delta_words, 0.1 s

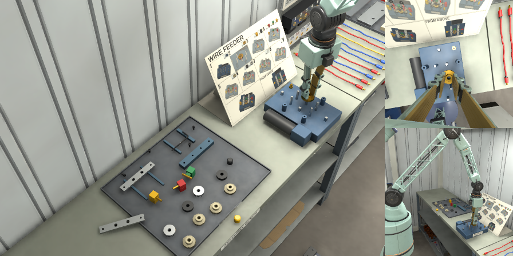R 414 1199 1211, 0 100 0, 88 0 47, 23. Base. Camera 2099, -2 76 65, 100 3 0

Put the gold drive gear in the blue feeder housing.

R down 6 close 23 B500500500
